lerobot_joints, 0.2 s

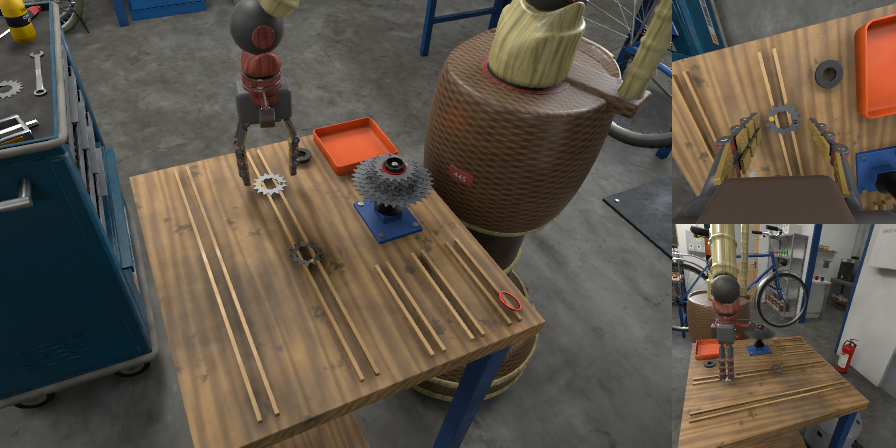R joints 24 20 36 89 1 34 97, 542 -223 48, 0 0 -100, -85 52 0, 76. Torso joints 255. Base. Camera 1000 391 668, -51 -48 -71, -71 71 3
{"j1.pos": 23.8, "j2.pos": 20.1, "j3.pos": 36.1, "j4.pos": 89.4, "j5.pos": 0.5, "j6.pos": 34.1, "j7.pos": 97.3, "grip.pos": 58, "t1.pos": 255.0, "forward.pos": 0.0, "left.pos": 0.0, "turn_left.pos": 0.0}

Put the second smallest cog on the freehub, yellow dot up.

{"j1.pos": 23.8, "j2.pos": 21.0, "j3.pos": 36.3, "j4.pos": 88.9, "j5.pos": 0.6, "j6.pos": 33.5, "j7.pos": 97.6, "grip.pos": 58, "t1.pos": 255.0, "forward.pos": 0.2, "left.pos": 0.0, "turn_left.pos": 0.0}
